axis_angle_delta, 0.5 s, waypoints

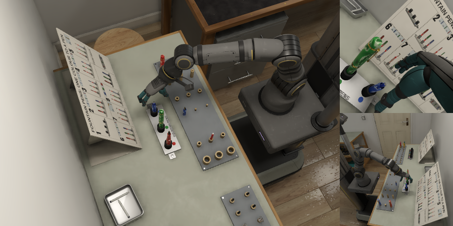R 560 -93 981, -1 0 -100, 100 0 -1, 75, tips 12 -6 104, 18 82 106, 3 80 105. Base. Camera 776 476 2148, -19 -39 -90, -92 38 3

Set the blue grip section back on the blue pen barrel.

position: -6.1 2.6 -0.7; gripper: 4.1; thumb: 0.0 1.6 0.0; index: 0.0 -2.1 -0.1; middle: 0.0 -1.9 0.0
base: 0.0 0.0 0.0
